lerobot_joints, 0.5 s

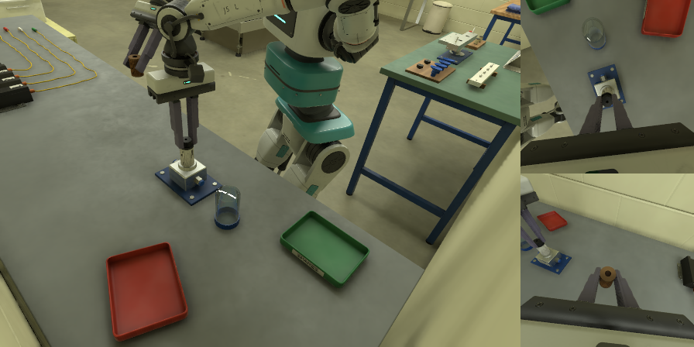R joints 98 32 -91 106 -111 54 -138, 563 17 1049, 54 47 -69, 66 -76 0, 32. L joints -46 140 36 95 123 -69 139, 485 294 979, 0 0 -100, 96 29 0, 23. Torso joints 354. Base. Camera 589 918 1417, -33 -69 -64, -93 36 10
{"right_j1.pos": 98.3, "right_j2.pos": 31.7, "right_j3.pos": -90.7, "right_j4.pos": 105.8, "right_j5.pos": -111.1, "right_j6.pos": 54.3, "right_j7.pos": -137.8, "right_grip.pos": 25, "left_j1.pos": -45.8, "left_j2.pos": 140.3, "left_j3.pos": 35.5, "left_j4.pos": 94.5, "left_j5.pos": 123.2, "left_j6.pos": -68.8, "left_j7.pos": 138.9, "left_grip.pos": 18, "t1.pos": 353.6, "forward.pos": 0.0, "left.pos": 0.0, "turn_left.pos": 0.0}

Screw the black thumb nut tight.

{"right_j1.pos": 98.1, "right_j2.pos": 31.8, "right_j3.pos": -90.8, "right_j4.pos": 105.9, "right_j5.pos": -111.4, "right_j6.pos": 54.3, "right_j7.pos": -137.6, "right_grip.pos": 22, "left_j1.pos": -51.3, "left_j2.pos": 135.3, "left_j3.pos": 45.3, "left_j4.pos": 95.0, "left_j5.pos": 115.8, "left_j6.pos": -74.2, "left_j7.pos": 79.4, "left_grip.pos": 10, "t1.pos": 355.2, "forward.pos": -0.1, "left.pos": 0.0, "turn_left.pos": 0.0}
